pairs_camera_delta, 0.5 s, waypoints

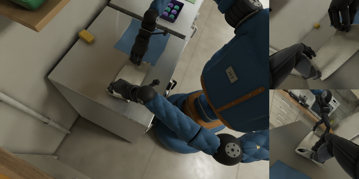R 19 -142 841, -17 54 82, -38 73 -56, 0, tips 17 35 124, 24 52 125, 6 50 125, -13 48 121. L -56 14 770, -13 36 93, 78 61 -13, 57, tips 17 -11 124, 27 -83 125, 6 -85 125, -16 -87 121. Camera 1618, 9 -39 -92

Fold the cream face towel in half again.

R: position x=+0 y=+0 z=+0 rotation rx=+0.1 ry=+0.0 rz=+0.0 thumb thumb_x=+5 thumb_y=+37 thumb_z=-18 index index_x=-2 index_y=-23 index_z=-11 middle middle_x=+0 middle_y=-11 middle_z=-6 ring ring_x=+0 ring_y=+0 ring_z=+0 | L: position x=+2 y=+8 z=+7 rotation rx=+0.1 ry=-0.5 rz=-1.4 grip=+3 thumb thumb_x=+0 thumb_y=+2 thumb_z=+0 index index_x=+0 index_y=-2 index_z=+0 middle middle_x=+0 middle_y=+0 middle_z=+0 ring ring_x=+0 ring_y=+1 ring_z=+0
